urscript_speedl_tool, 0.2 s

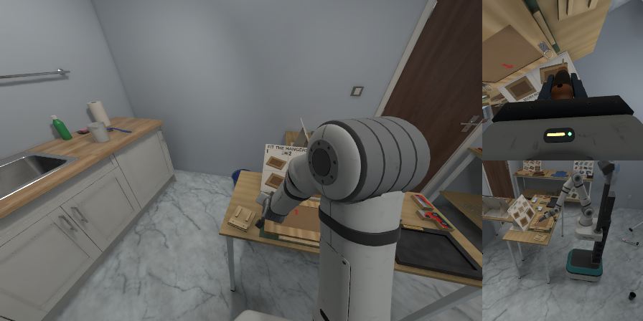R 127 567 529, 7 60 79, -88 -34 34, 33. Base. Camera 1531, 0 55 83, 100 0 0

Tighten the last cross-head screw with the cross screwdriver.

speedl(in_tool([-0.044, -0.012, -0.010, 0.03, 0.32, 0.02]), a=5)
rq_move(254)
set_base([0.000, 0.000, 0.00])
